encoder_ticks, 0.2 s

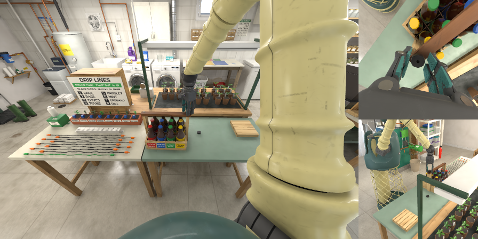R joints 152 12 -8 109 -10 -42 81, 687 -373 1075, 0 -1 -100, 100 7 0, 40. Torso joints 655. Base. Camera 128 -38 1515, 70 -34 -62, -44 -90 0
3782,2181,1956,3286,1935,1567,2967,40,655,0,0,2048

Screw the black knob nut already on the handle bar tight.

3789,2246,2005,3288,1818,1550,2751,40,655,0,0,2048
